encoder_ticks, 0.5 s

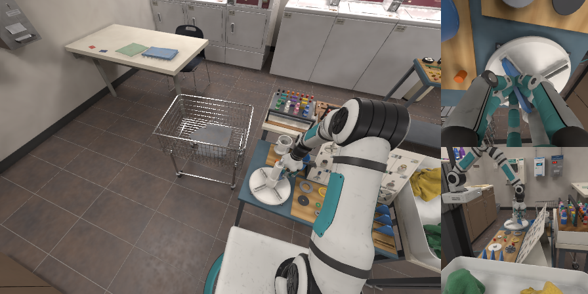R joints 1 45 104 8 36 -137, 563 10 815, -8 8 -99, -62 78 11, 11, tips 0 -11 144, 9 -2 146, 9 11 146, -10 12 145, -10 -2 147. Torso joints 705. Base. Camera 15 208 1644, 59 17 -79, 28 -96 0
2062,2565,3226,2138,2455,494,11,0,-11,144,9,-2,146,9,11,146,-10,12,145,-10,-2,147,705,0,0,2048

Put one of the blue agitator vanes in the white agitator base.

2063,2579,3220,2139,2447,491,0,0,-9,144,-4,2,138,0,5,140,-1,9,141,5,1,138,705,0,0,2048
